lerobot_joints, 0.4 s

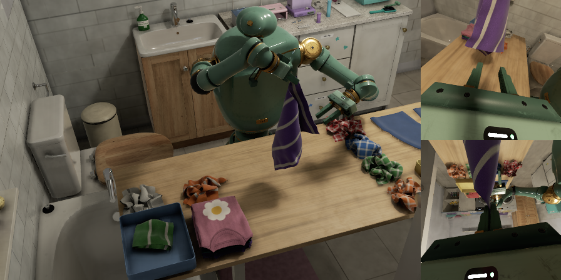R joints 122 18 -62 58 164 -117 172, 542 -26 468, -9 72 -69, -97 -22 -10, 2. L joints 55 44 -23 114 127 -82 -8, 503 120 246, 17 -91 -39, -98 -18 0, 36. Torso joints 239. Base. Camera 1736 -584 1243, -77 16 -62, 26 96 -7
{"right_j1.pos": 122.2, "right_j2.pos": 17.8, "right_j3.pos": -62.3, "right_j4.pos": 57.6, "right_j5.pos": 163.5, "right_j6.pos": -116.7, "right_j7.pos": 172.5, "right_grip.pos": 2, "left_j1.pos": 55.0, "left_j2.pos": 43.5, "left_j3.pos": -23.2, "left_j4.pos": 113.7, "left_j5.pos": 126.6, "left_j6.pos": -82.1, "left_j7.pos": -7.6, "left_grip.pos": 33, "t1.pos": 239.3, "forward.pos": 0.0, "left.pos": 0.0, "turn_left.pos": 0.0}

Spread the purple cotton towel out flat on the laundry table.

{"right_j1.pos": 122.3, "right_j2.pos": 17.8, "right_j3.pos": -62.4, "right_j4.pos": 57.6, "right_j5.pos": 163.5, "right_j6.pos": -116.7, "right_j7.pos": 172.5, "right_grip.pos": 3, "left_j1.pos": 54.9, "left_j2.pos": 43.5, "left_j3.pos": -23.2, "left_j4.pos": 113.7, "left_j5.pos": 126.6, "left_j6.pos": -82.1, "left_j7.pos": -7.6, "left_grip.pos": 33, "t1.pos": 239.3, "forward.pos": 0.1, "left.pos": 0.0, "turn_left.pos": 0.0}
